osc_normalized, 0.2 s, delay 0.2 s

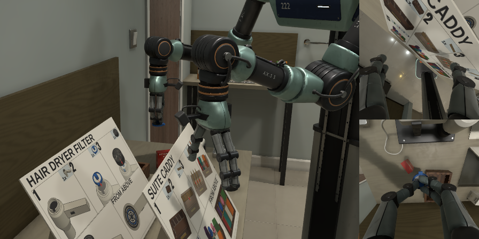R 395 -346 204, 0 0 -100, 64 77 0, 0, tips 0 -9 146, 12 8 147, -12 9 147. L 517 170 252, 0 0 -100, 0 -100 0, 126, tips 0 75 145, 12 -74 147, -12 -74 147. Base. Camera 928 799 581, -45 -84 -29, -88 47 2

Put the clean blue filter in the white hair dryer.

[0.000, 0.000, 0.000, 0.000, 0.000, 0.000, 1.00, 0.000, 0.000, 0.000, 0.000, 0.000, 0.000, 0.000, 0.000, 0.000, 0.000, 0.000, 0.000, 0.000, 0.000, 0.000, -1.00, 0.000, 0.000, 0.000, 0.000, 0.000, 0.000, 0.000, 0.000, 0.000, 0.000, 0.000, 0.000]
